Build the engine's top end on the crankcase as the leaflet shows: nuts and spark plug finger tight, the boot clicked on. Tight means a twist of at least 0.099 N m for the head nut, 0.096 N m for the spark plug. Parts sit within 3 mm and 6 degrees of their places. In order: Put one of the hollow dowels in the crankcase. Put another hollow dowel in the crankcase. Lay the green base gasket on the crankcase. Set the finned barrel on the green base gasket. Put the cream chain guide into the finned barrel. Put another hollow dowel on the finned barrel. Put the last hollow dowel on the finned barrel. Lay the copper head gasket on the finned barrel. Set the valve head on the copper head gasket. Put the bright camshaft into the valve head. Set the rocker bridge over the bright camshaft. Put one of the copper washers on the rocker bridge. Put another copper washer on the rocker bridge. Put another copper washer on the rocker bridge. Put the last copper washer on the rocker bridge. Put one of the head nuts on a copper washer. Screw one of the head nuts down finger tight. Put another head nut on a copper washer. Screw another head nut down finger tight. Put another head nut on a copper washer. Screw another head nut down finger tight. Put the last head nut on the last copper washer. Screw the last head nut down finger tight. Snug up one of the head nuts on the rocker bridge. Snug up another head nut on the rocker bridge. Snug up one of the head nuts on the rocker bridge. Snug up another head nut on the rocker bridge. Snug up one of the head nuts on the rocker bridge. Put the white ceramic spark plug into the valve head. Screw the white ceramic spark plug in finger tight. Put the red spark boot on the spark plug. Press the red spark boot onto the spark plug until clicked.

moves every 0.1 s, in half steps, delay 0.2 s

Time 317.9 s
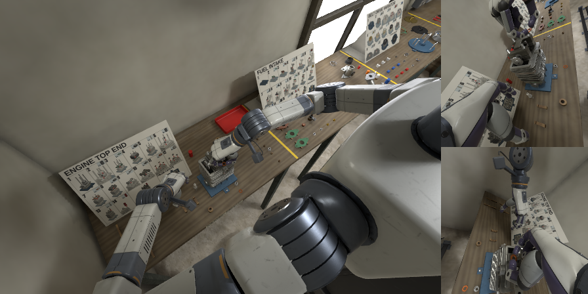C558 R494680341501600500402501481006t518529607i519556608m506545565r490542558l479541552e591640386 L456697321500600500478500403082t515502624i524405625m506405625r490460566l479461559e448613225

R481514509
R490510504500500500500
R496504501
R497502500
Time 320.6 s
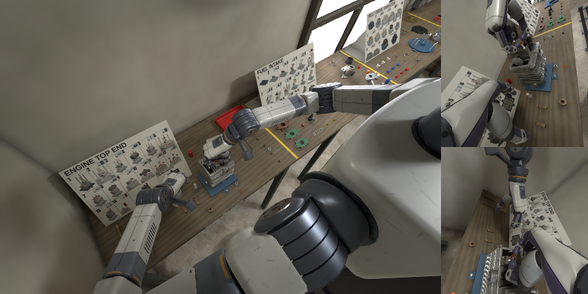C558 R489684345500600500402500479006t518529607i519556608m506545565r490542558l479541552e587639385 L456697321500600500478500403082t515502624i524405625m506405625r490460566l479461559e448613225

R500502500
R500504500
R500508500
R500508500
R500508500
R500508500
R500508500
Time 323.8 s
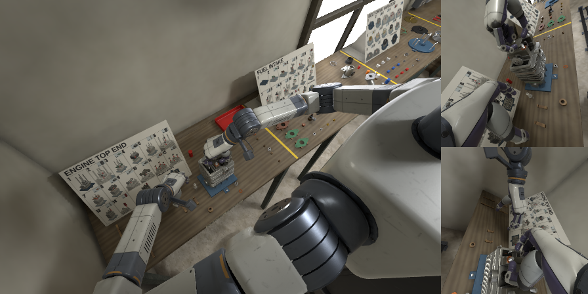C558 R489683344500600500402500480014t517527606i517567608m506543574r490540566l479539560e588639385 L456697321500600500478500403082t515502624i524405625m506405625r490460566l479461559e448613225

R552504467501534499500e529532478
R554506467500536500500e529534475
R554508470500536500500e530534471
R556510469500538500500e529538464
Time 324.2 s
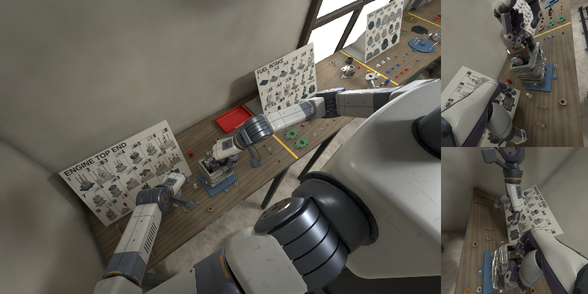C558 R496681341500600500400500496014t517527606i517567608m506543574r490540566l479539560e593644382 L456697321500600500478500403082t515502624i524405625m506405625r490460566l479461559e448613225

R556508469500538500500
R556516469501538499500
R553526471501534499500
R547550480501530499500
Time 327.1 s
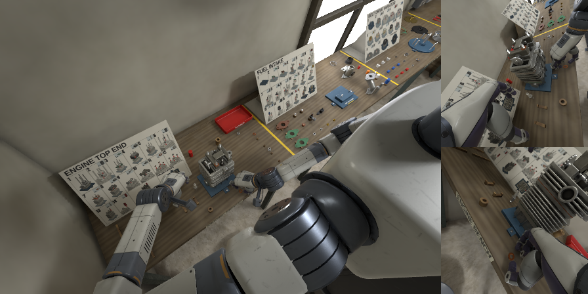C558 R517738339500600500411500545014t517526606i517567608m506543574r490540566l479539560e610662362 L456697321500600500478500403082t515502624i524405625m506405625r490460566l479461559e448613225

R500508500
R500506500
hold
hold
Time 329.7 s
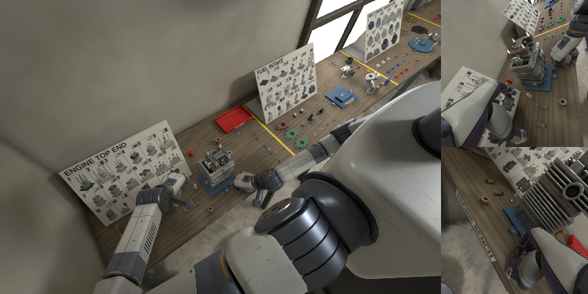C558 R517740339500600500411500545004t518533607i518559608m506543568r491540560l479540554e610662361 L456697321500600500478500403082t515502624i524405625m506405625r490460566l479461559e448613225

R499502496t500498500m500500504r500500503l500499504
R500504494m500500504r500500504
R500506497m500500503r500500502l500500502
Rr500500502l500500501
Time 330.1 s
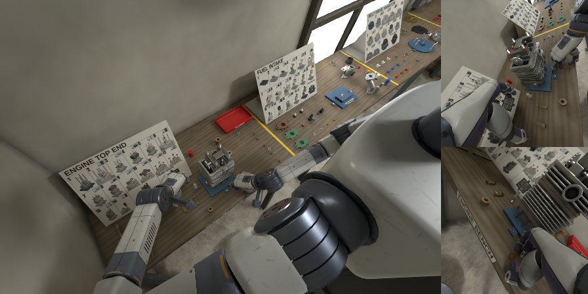C558 R516740338500600500411500545013t518527607i518566608m506543571r491540562l479539556e610662361 L456697321500600500478500403082t515502624i524405625m506405625r490460566l479461559e448613225

Rl500500501
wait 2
R501498499
Ri500500499
R500498497
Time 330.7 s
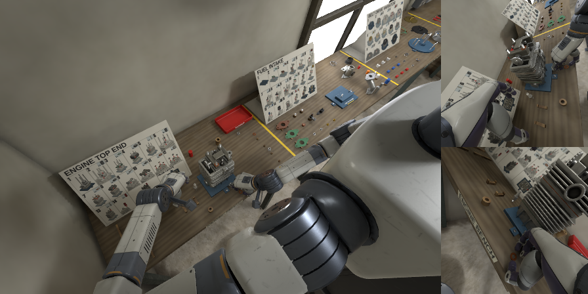C558 R516740338500600500411500545013t518527607i518566608m506543574r491540565l479539559e609662360 L456697321500600500478500403082t515502624i524405625m506405625r490460566l479461559e448613225

R500500497
R500502497
R499504499i500500501
hold
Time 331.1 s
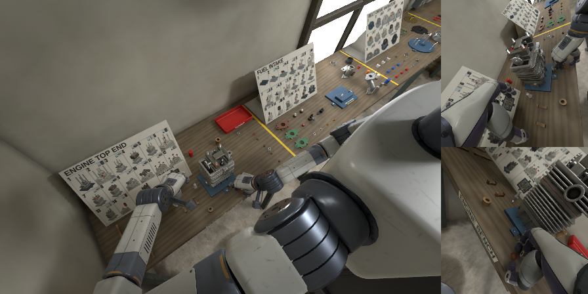C558 R517740337500600500411500545013t518527607i518566607m506543574r491540565l479539559e610662360 L456697321500600500478500403082t515502624i524405625m506405625r490460566l479461559e448613225

hold
hold
Rt500505499i500495500
hold
Rt500505500i501495500
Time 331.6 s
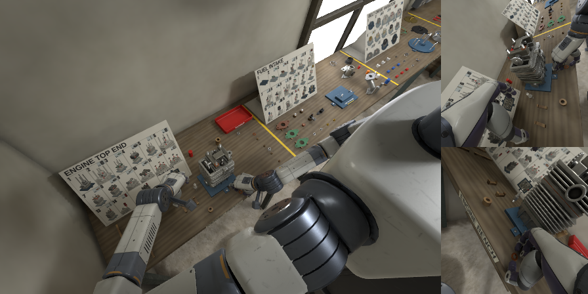C558 R516741337500600500411500545013t518527607i518566608m506543574r491540565l479539559e609662360 L456697321500600500478500403082t515502624i524405625m506405625r490460566l479461559e448613225

Ri501495500
Ri501495500
Ri500498500
Rt500500499i500499499
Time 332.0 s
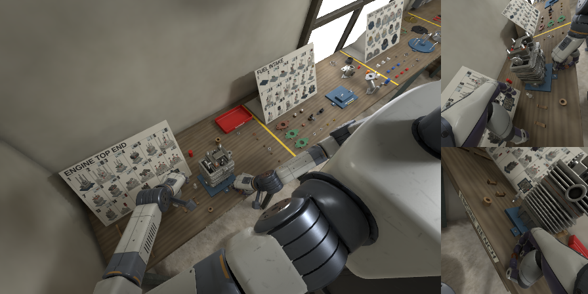C558 R516741337500600500411500545004t518532607i519560608m507543574r491540565l479539559e609662360 L456697321500600500478500403082t515502624i524405625m506405625r490460566l479461559e448613225

Rt500502498i500498498m500500497r499500497l500500498
Rl501500497
Rt500504498i500496499m500500497r500500497
Ri501495499m500500497r500500497l501501497
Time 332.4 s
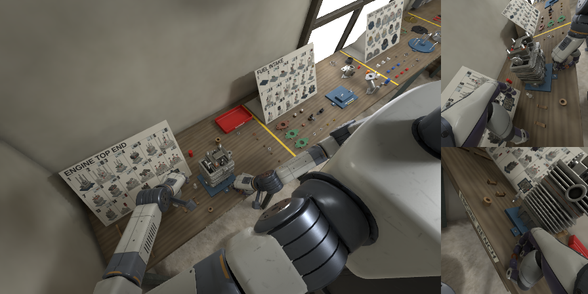C558 R516741337500600500411500545004t518532607i518559607m507543573r490540565l479539559e609662360 L456697321500600500478500403082t515502624i524405625m506405625r490460566l479461559e448613225

Rm500500497
Ri501495498m500500497r500500497l500500498
Rm500500497r500501497l500500498
hold
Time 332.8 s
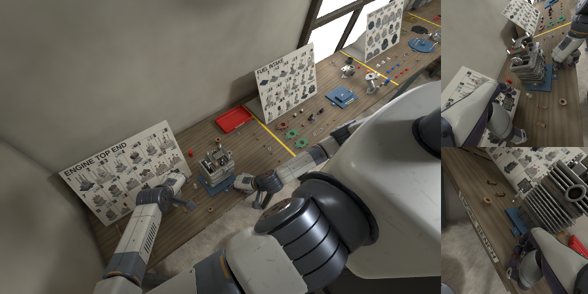C558 R516740337500600500411500545004t518532607i518559608m507543569r490540561l479540555e609662360 L456697321500600500478500403082t515502624i524405625m506405625r490460566l479461559e448613225

R500500500
R501496501m500501498r500501499l500501499
R501494501
R501490501
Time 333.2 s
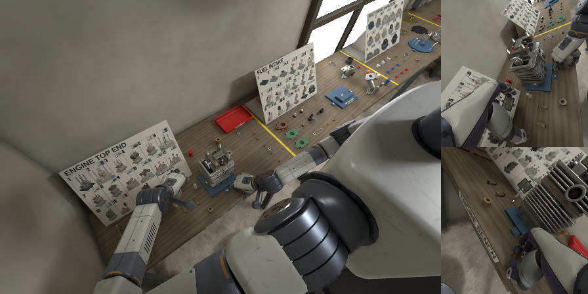C558 R516740337500600500411500545004t518532607i518559608m507543566r490541558l479540553e609662360 L456697321500600500478500403082t515502624i524405625m506405625r490460566l479461559e448613225

R500488500
R501484501
R500482500e500494511
R500482500
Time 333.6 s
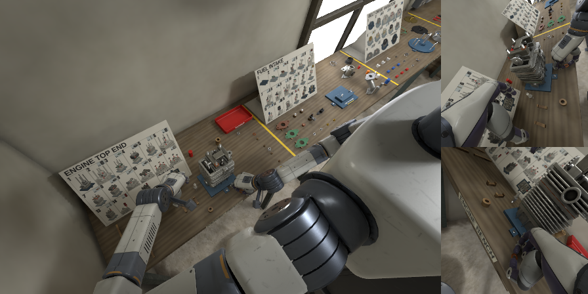C558 R517739337500600500411500545005t518532607i518559608m507544564r490542558l478541552e610662360 L456697321500600500478500403082t515502624i524405625m506405625r490460566l479461559e448613225

R499484499
R497488500
hold
hold
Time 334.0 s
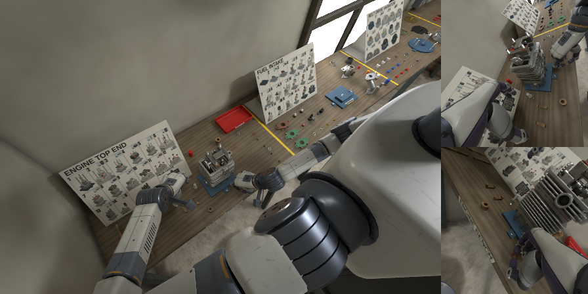C558 R517735337500600499411500545005t518532607i518559608m507544564r490542558l479541552e610661362 L456697321500600500478500403082t515502624i524405625m506405625r490460566l479461559e448613225

hold
R499490499500498500500
R499482499500496500500
R499468499500492500500
R501460499500490500500
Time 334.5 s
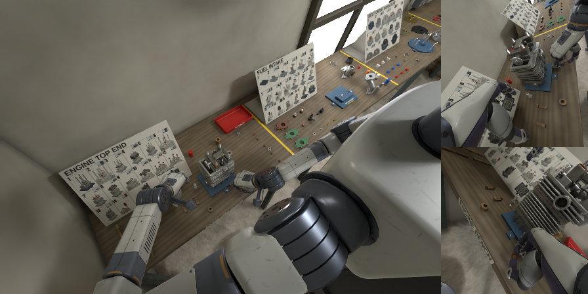C558 R516734337500600500410500545005t518532607i518559608m507544564r490542558l478541552e610661362 L456697321500600500478500403082t515502624i524405625m506405625r490460566l479461559e448613225

R500444497500486500500
R500434497500484500500e499478537
R500422494500482500500e498474544
R504416493500480500500e498472544
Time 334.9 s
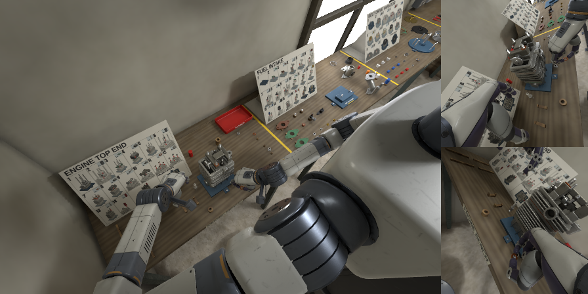C558 R516727337500600500408500539005t518532607i518559608m507544564r490542558l479541552e611659366 L456697321500600500478500403082t515502624i524405625m506405625r490460566l479461559e448613225

R502406490500478500500e493470545
R500400492501476499500
R500398492499476499500
R500398494499476499500
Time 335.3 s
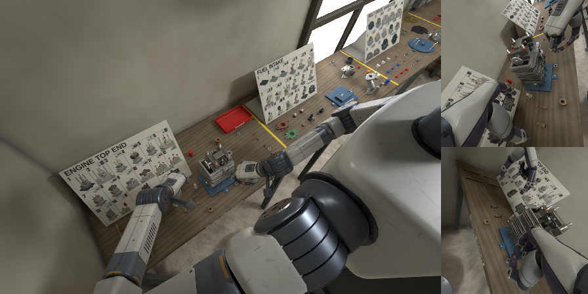C558 R517709336499600500403499525004t518532607i518559608m507544564r490542558l479541552e611654374 L456697321500600500478500403082t515502624i524405625m506405625r490460566l479461559e448613225

R499402499499476499500e478456546
R490404504500476500500e469452546
R470414515500474500500e459446547
R448430527500474500500
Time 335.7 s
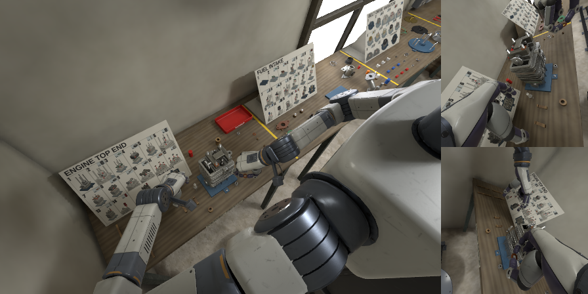C558 R517689335500600500400500509004t518532607i518559608m507544564r490542558l479541552e608647383 L456697321500600500478500403082t515502624i524405625m506405625r490460566l479461559e448613225

R428456541500476500500
R418484551500480500500
R414502555500482500500
R417510558500484500500
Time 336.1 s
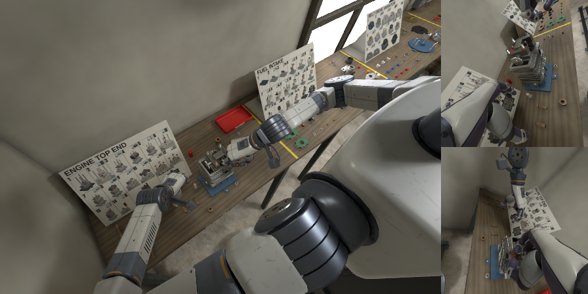C558 R507678340500600500400500493004t518532607i518559608m507544564r490542558l479541552e599637390 L456697321499600500478500403082t515502624i524405625m506405625r490460566l479461559e448613225

R424510551500486500500
R433510545499488501500
R444512537499490501500
R455516532
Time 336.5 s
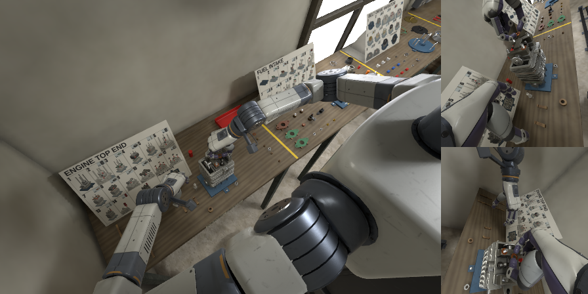C558 R491679350501600500402501483004t518532607i518559608m507544564r490542558l479541552e590631392 L456697321499600500478500403082t515502624i524405625m506405625r490460566l479461559e448613225

R467516523501498501500e476490495
R474514516
R484510510
R490508504500500500500
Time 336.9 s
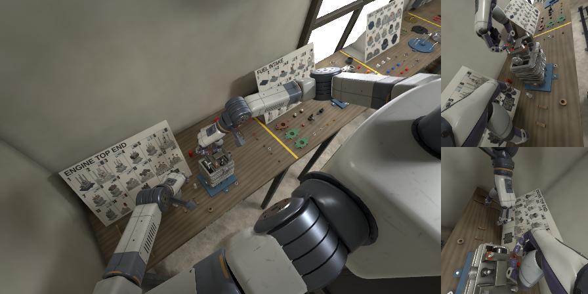C558 R483682355500600500402500479004t518532607i518559608m507544564r490542558l479541552e584629391 L456697321499600500478500403082t515502624i524405625m506405625r490460566l479461559e448613225

hold
R497502503
hold
hold
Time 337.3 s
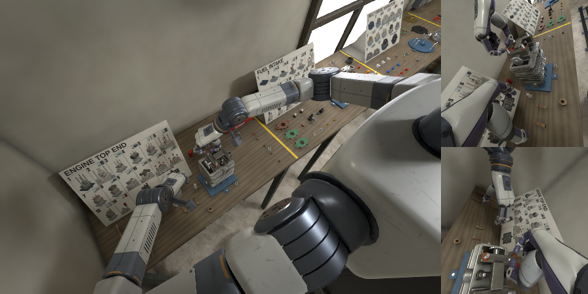C558 R481683357500600500402500479004t518532607i518559608m507544564r490542558l479541552e582629391 L456697321500600500478500403082t515502624i524405625m506405625r490460566l479461559e448613225

hold
R500502500
hold
R500504500
R500504500
hold
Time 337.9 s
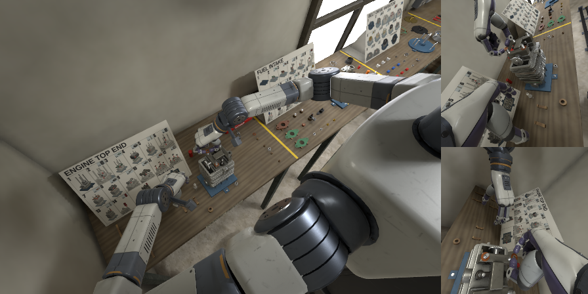C558 R481683357500600500402500479004t518532607i518559608m507544564r490542558l479541552e581629390 L456697321500600500478500403082t515502624i524405625m506405625r490460566l479461559e448613225

hold
hold
Rt500502499i501494497
hold
hold
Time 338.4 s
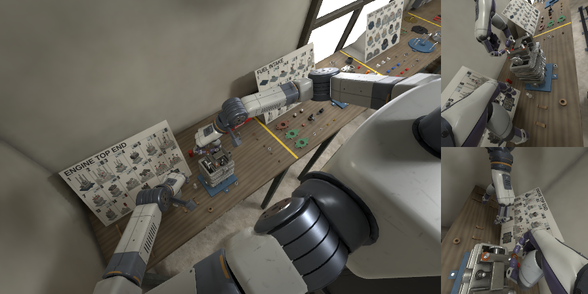C558 R481684357500600500402500479004t518532607i518559608m507544564r490542558l479541552e582629390 L456697321500600500478500403082t515502624i524405625m506405625r490460566l479461559e448613225

R500502500
R500504500
hold
R499504501
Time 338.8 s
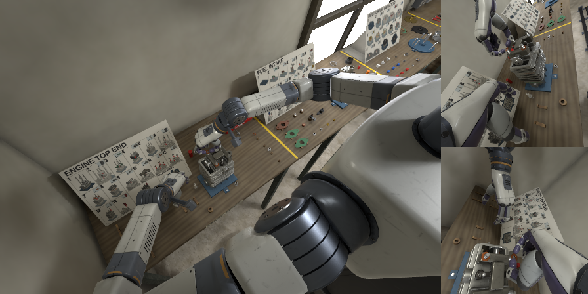C558 R481684357500600500402500479005t518532607i518558608m507544564r490542558l479541552e582629390 L456697321500600500478500403082t515502624i524405625m506405625r490460566l479461559e448613225

R499506501
R500508500
R500508500
R500508500
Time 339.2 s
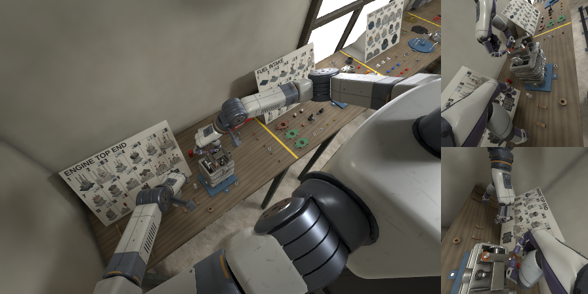C558 R480685357500600500402500479005t518532607i518558608m507544564r490542558l479541552e581629390 L456697321500600500478500403082t515502624i524405625m506405625r490460566l479461559e448613225

hold
R501504501
hold
hold
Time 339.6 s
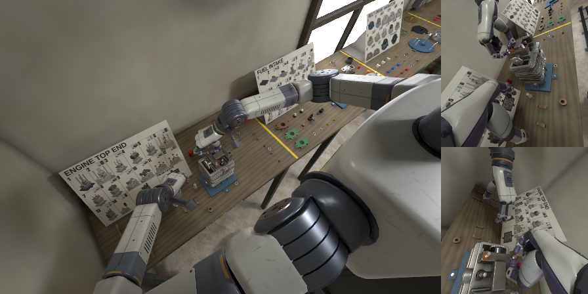C558 R480686357500600500402500479005t518532607i518558608m507544564r490542558l479541552e581630390 L456697321500600500478500403082t515502624i524405625m506405625r490460566l479461559e448613225

hold
hold
R500502503t500504497i501496497
hold
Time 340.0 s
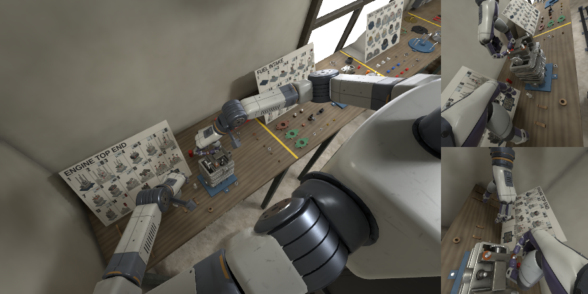C558 R481687357500600500402500479005t518532607i518558608m507544564r490542558l479541552e582630390 L456697321500600500478500403082t515502624i524405625m506405625r490460566l479461559e448613225

hold
R501500501
Rt499503498
hold
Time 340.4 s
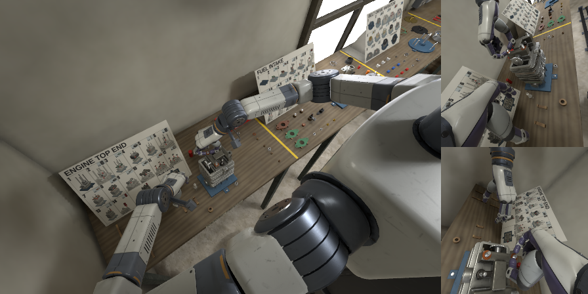C558 R481687357500600500402500479005t519532607i519559607m507544564r490542558l479541552e582630390 L456697321500600500478500403082t515502624i524405625m506405625r490460566l479461559e448613225

Rt499501499i500497499
Rt501500500i500499500
Rt500497500i500502500
Rt500495502i500504500
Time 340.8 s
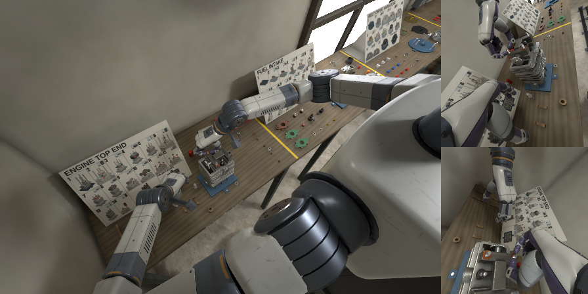C558 R481687357500600500402500479005t519532607i518559608m507544564r490542558l479541552e582630390 L456697321500600500478500403082t515502624i524405625m506405625r490460566l479461559e448613225

Rt499494501i499508500m500500502r500500502l500500502
Rt499496500m500499506r500498503l501498503
Rt499498498m500499507r500499506l501497503
Rm500500506l501498503
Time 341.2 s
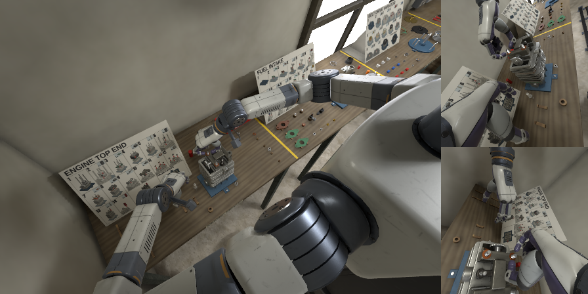C558 R481687358500600500402500479013t518527608i518565608m507544565r490542559l478541553e582630390 L456697321500600500478500403082t515502624i524405625m506405625r490460566l479461559e448613225

Rt499500499m500500504r500500504l500500502
R500498500l500500502
Rr500500502
Rl500500501
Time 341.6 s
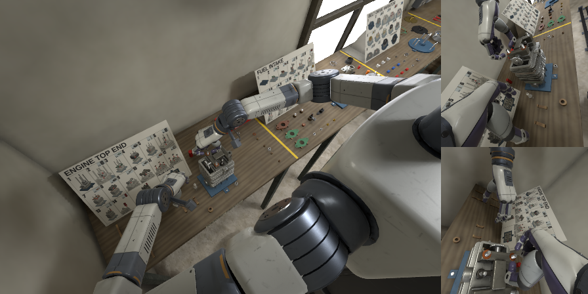C558 R481687358500600500402500479015t517526606i518567608m507544573r490540564l479538557e582630390 L456697321500600500478500403082t515502624i524405625m506405625r490460566l479461559e448613225

Rm500500501l500501501
hold
Rl500501501
Rl500500501
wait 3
R499500499
hold
hold
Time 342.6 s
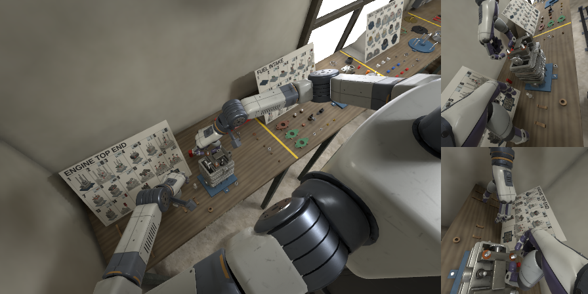C558 R481686358500600500402500479015t517526606i518567608m507543574r490540566l479539560e582630390 L456697321500600500478500403082t515502624i524405625m506405625r490460566l479461559e448613225

hold
R500490500
R500480500500498500500
R497468508500494500500
R498468518500490500500
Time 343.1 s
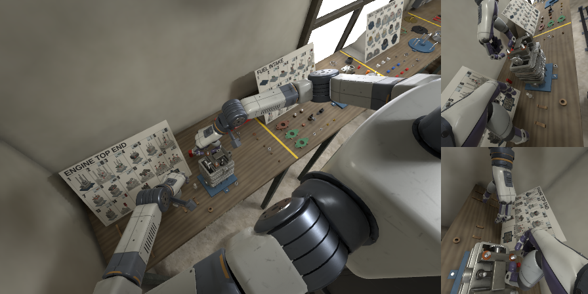C558 R481686357500600500402500479015t517526606i518567608m507543574r490540566l479539560e582630390 L456697321500600500478500403082t515502624i524405625m506405625r490460566l479461559e448613225

R498478538500482500500
R502494554500474500500
R501504571500466500500
R501510576500462500500
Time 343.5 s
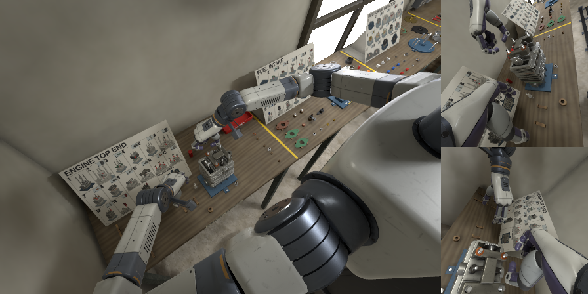C558 R480681362500600500404500471015t517526606i518567608m507543574r490540566l479539560e581626392 L456697321500600500478500403082t515502624i524405625m506405625r490460566l479461559e448613225

R498522579500462500500
R497538575500464500500
R499564557500472500500
R504586533500482500500
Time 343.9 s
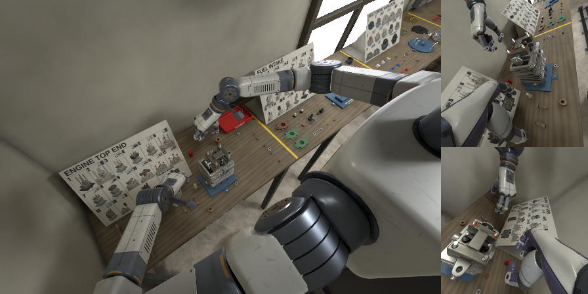C558 R480683374500600500413500452015t517526606i518567608m507543574r490540566l479539560e581623393 L456697321499600500478500403082t515502624i524405625m506405625r490460566l479461559e448613225

R507598510500490500500
R506596503
R504586499
R503574500
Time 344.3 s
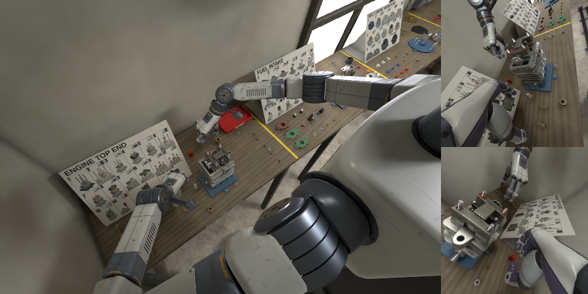C558 R481697382500600500420500440015t517526606i518567608m507543574r490540566l479539560e576629387 L456697321499600500478500403082t515502624i524405625m506405625r490460566l479461559e448613225

R503556500
R501542501
R503524500
R503514500
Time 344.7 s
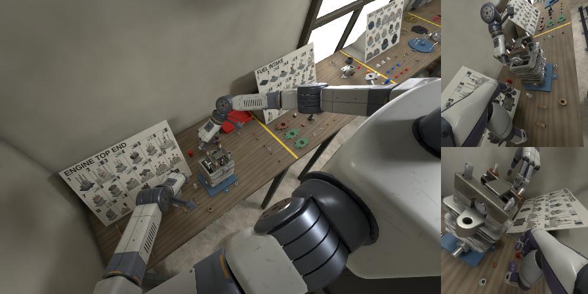C558 R481712382500600499420500439015t517526606i518567608m507543574r490540566l479539560e572635380 L456697321499600500478500403082t515502624i524405625m506405625r490460566l479461559e448613225

hold
R501504501
R499502501
hold
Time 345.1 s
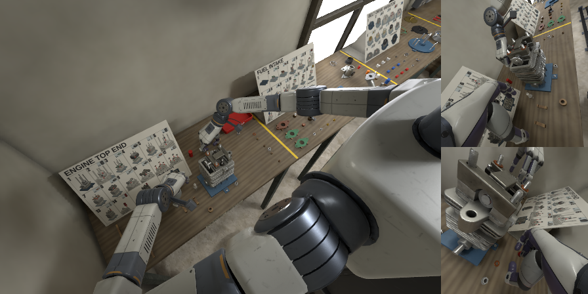C558 R482715382500600500420500439015t517526606i518567608m507543574r490540566l479539560e571636378 L456697321500600500478500403082t515502624i524405625m506405625r490460566l479461559e448613225

hold
hold
R500504500e501500507 L500504500
R500514500e501512507 L500516500e499512501
R500532500e503530506 L500532500e499528501
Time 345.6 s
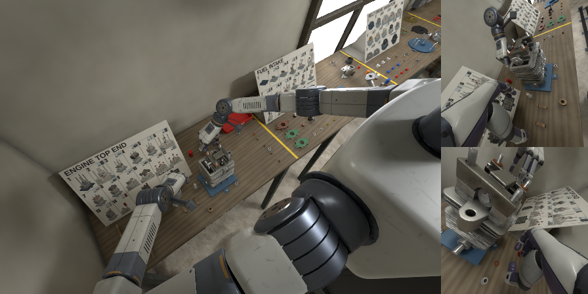C558 R482715382500600500420500439015t517526606i518567608m507543574r490540566l479539560e570636378 L456697321500600500478500403082t515502624i524405625m506405625r490460566l479461559e448613225

R500548500e499546499 L500548500e499544501
R500562500e496554493 L499560501e501556501
R500562500e495554491 L499562501e501558501
R500556500e496550496 L500554500e501552501
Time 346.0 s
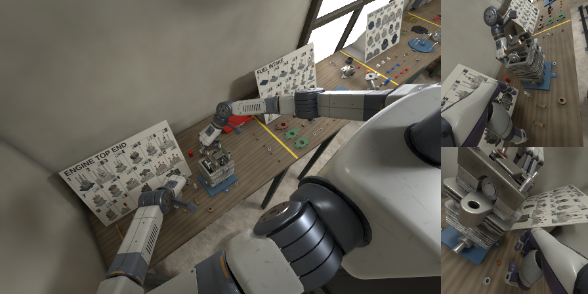C558 R482721382500600500420500439015t517526606i518567608m507543574r490540566l479539560e570640379 L456703321500600500478500403082t515502624i524405625m506405625r490460566l479461559e448618225

R500546500e500546500 L500546500e500546500
R500544500e500546500 L500544500e500544500
R500542500e503544503 L500542500e499544499
R500534500e507542510 L500532500e499538496
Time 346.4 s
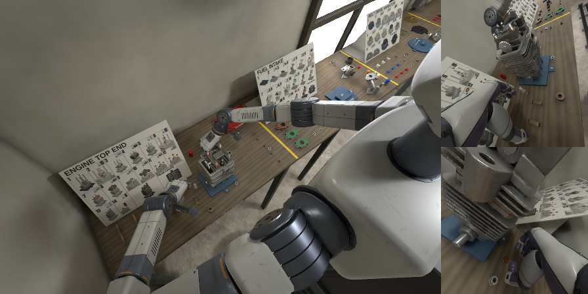C558 R482732382500600500420500439015t517526606i518567608m507543574r490540566l479539560e570650378 L456713321500600500478500403082t515502624i524405625m506405625r490460566l479461559e448628225

Re507526510 L500516500
hold
hold
hold
